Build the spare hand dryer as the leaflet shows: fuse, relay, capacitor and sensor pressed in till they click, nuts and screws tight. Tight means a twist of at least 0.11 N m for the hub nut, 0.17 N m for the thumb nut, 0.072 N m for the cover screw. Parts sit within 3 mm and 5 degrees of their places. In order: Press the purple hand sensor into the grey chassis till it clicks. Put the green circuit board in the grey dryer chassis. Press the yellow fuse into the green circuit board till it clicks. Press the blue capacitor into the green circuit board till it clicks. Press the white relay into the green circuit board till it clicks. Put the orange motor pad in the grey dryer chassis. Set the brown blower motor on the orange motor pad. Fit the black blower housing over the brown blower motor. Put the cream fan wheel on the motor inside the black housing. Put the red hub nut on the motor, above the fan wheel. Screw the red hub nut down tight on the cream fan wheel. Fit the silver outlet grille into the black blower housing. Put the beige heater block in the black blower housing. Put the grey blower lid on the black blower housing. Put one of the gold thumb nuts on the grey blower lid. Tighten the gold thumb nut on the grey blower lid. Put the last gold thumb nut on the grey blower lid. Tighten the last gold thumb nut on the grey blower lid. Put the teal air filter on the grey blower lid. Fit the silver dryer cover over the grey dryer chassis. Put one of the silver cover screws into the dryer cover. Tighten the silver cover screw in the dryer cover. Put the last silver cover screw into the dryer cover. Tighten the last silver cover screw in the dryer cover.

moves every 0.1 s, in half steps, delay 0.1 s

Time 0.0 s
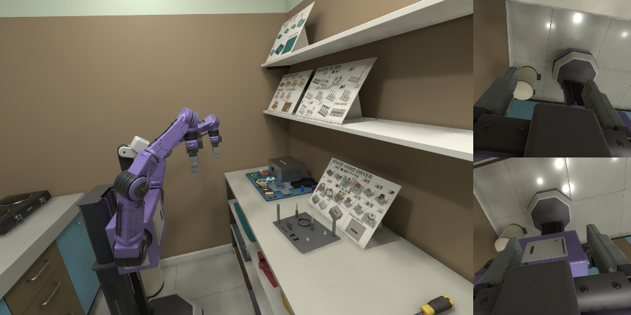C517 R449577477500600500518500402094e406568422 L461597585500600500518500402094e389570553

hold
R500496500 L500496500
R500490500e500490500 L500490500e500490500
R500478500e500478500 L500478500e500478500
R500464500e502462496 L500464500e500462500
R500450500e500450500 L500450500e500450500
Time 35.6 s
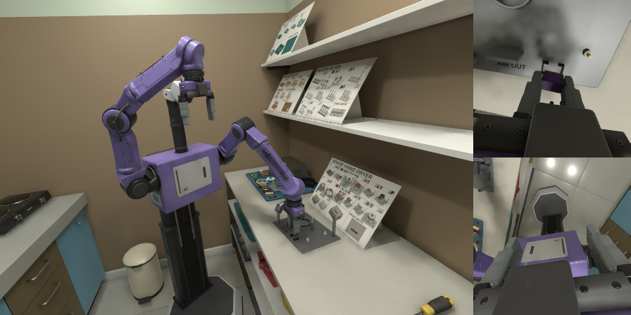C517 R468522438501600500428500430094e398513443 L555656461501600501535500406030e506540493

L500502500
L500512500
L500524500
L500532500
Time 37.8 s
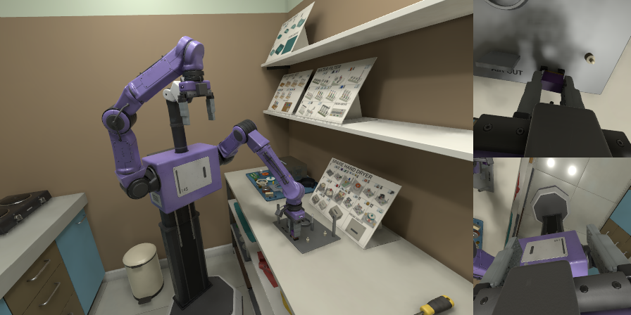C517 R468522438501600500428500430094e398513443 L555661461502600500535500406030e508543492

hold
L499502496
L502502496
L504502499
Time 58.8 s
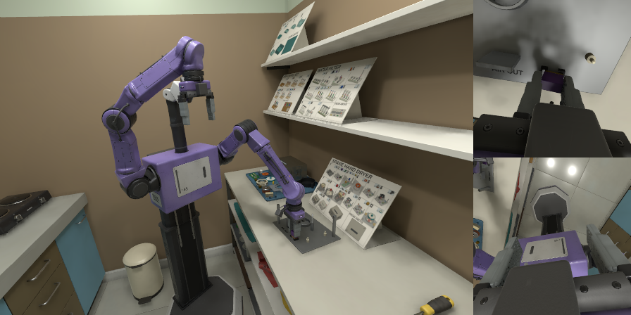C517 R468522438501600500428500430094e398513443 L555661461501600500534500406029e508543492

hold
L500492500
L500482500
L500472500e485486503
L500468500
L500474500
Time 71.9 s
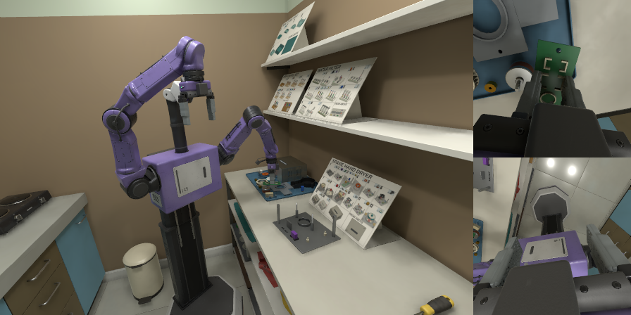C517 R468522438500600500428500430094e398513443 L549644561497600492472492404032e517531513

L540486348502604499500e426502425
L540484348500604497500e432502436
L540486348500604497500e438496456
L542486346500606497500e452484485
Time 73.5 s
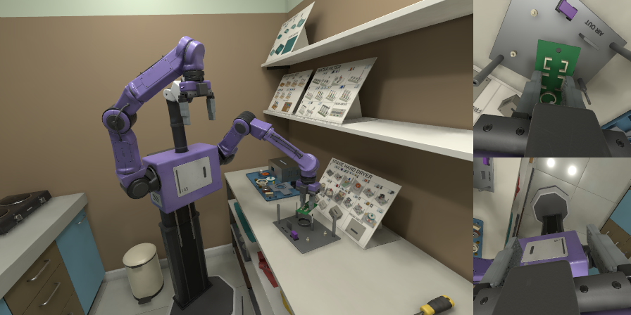C517 R468522438501600500428500430094e398513443 L575636466499600501445498583032e510537499

L523548419496556498500
L514582448497536500500
L509606469497522500500
L505602484499512498500
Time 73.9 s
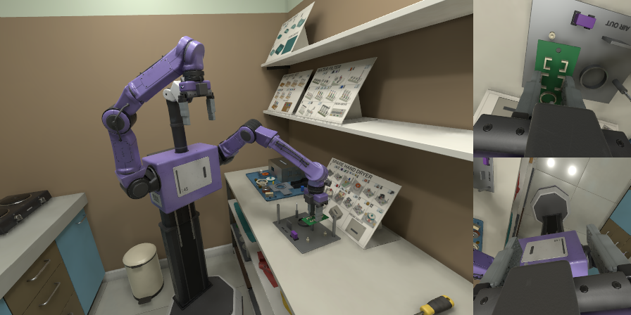C517 R468522438501600500428500430094e398513443 L578647457500600500463499593032e516547495

L504584492499506498500
L502552496
hold
L498510501500500500500
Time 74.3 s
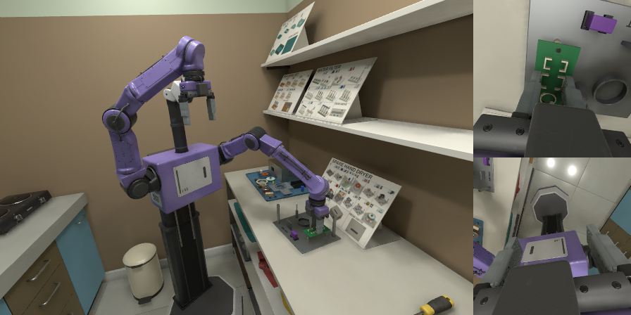C517 R468522438501600500428500430094e398513443 L578656456500600500465500594032e519553493

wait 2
L500500500
L500502500
L503510500
L503522500
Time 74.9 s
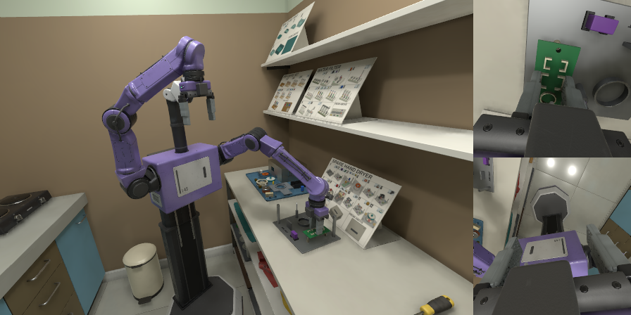C517 R468522438501600500428500430094e398513443 L578656456500600500465500594032e519554493

L504528502
L503530500
L503526500
L500524500
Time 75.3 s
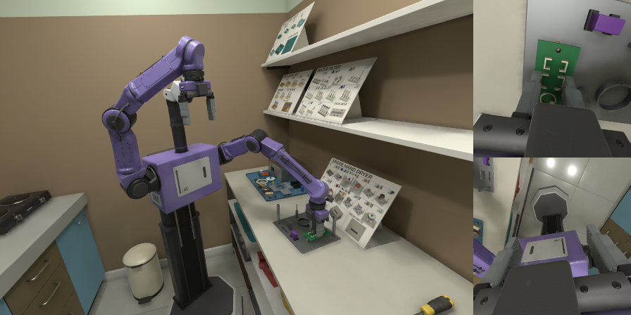C517 R468522438501600500428500430094e398513443 L578660457500600500465500594032e521557493

hold
L500508500499500498500
L500502500
hold
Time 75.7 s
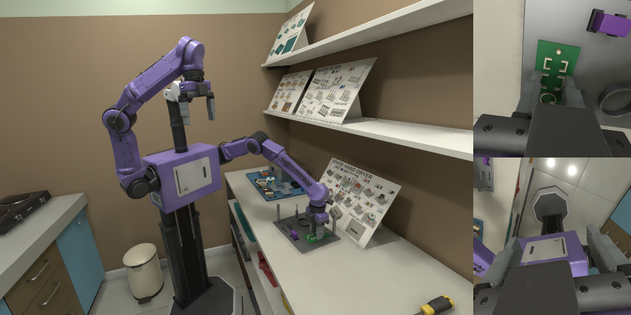C517 R468522438501600500428500430094e398513443 L578663457500600500465500594032e521558493

hold
hold
L500502500500500500514
L500502500500500500513
hold
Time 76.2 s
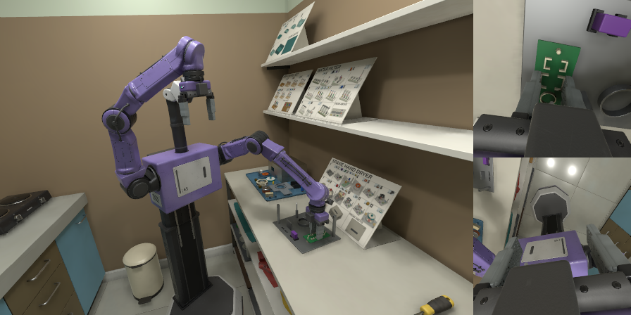C517 R468522438501600500428500430094e398513443 L578663457500600500465500594045e521558493

hold
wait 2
L500476500
L500448503e482468503
L497412507500498500500
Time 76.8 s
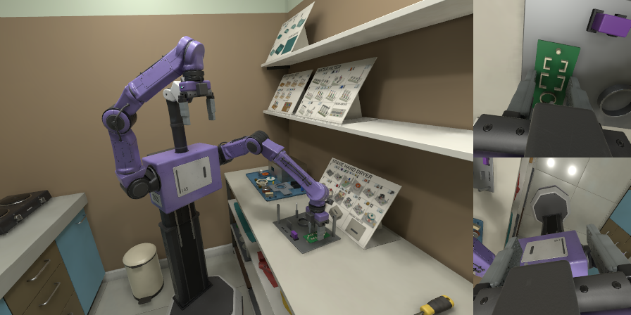C517 R468522438500600500428500430094e398513443 L579660457500600500465500594045e521556493

L492392516502494499500
L482394530500486500500
L472414550500476500503
L460444578501462502500
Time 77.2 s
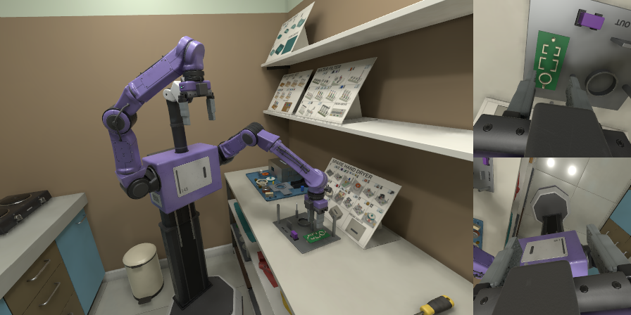C517 R468522438501600500428500430094e398513443 L577645460501600499460501592048e515545496

L449470603501450502494e448428527
L443488623501442502500e447434529
L438496633501438502500e448440530
L440498639501434502500e455446533
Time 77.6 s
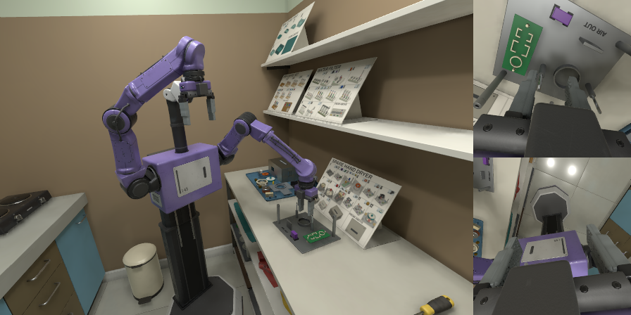C517 R468522438500600500428500430094e398513443 L569641477501600500437501577042e507534501

L443500643501434502497e461450535
L447500645501432502507e468456538
L451502647501432502500e475462538
L455504646501432502500
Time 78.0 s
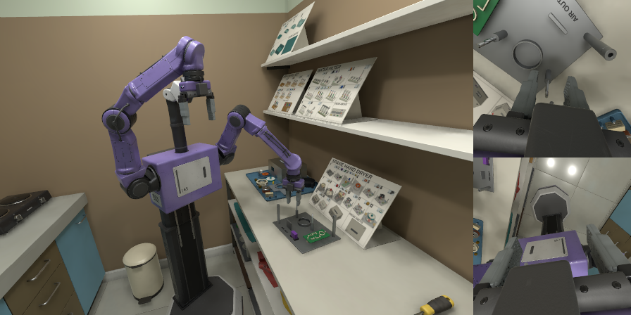C517 R468522438500600500428500430094e398513443 L560641498500600500414501551039e502526507

L459508648501432502497
L463510647501432502500
L467512649503432500500e514484539
L471512651503432500500e521490539
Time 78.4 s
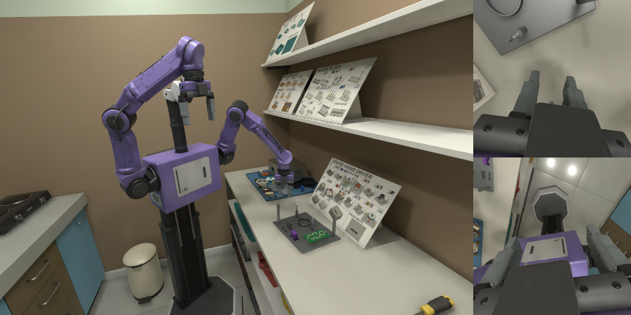C517 R468522438501600500428500430094e398513443 L555642521500600499402500517036e502522514

L474514652503432500500e530494542
L478512651502432499500e538498549
L484512652502432499500e546502553
L490512653502432499500e551508557
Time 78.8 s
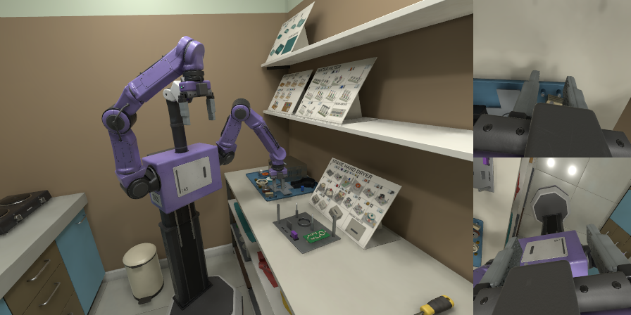C517 R468522438501600500428500430094e398513443 L551644544500600499402500482036e507521521

L492514653501430502500
L498514654501432502500
L502514654501432502500
L505512654503432500500
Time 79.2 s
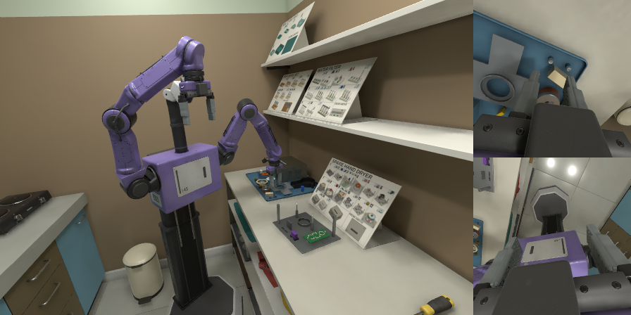C517 R468522438501600500428500430094e398513443 L551646566500600499415499448036e516523532

L508512655503432500500e562536566
L512512654503434500500
L517512653503434500500
L521510648503438500500
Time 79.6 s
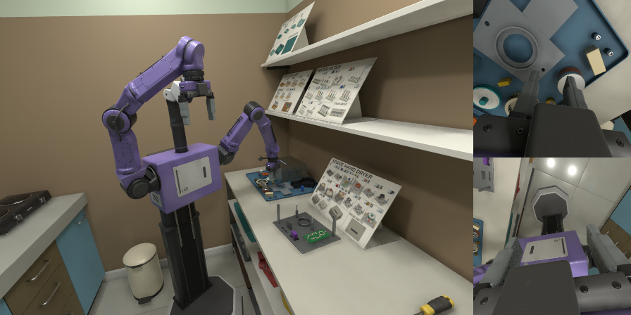C517 R468522438501600500428500430094e398513443 L553648589500600499438499422036e525529543

L521510638503442500500
L519508612503454500500
L515506583503466500500
L509502550502480499500
